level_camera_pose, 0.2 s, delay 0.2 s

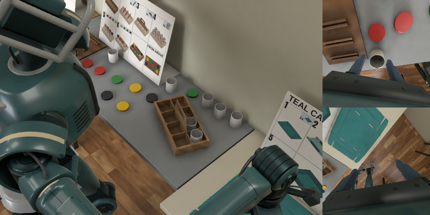R 201 781 399, 0 100 0, 8 0 -100, 110. L -369 1076 1277, 0 100 0, 32 0 -95, 60. Base. Camera 1124, 1 73 69, 100 -1 0
R550695350500600500508500400110 L408769569500600500532500405060 B500500500

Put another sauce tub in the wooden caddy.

L408769569499600500532500405037
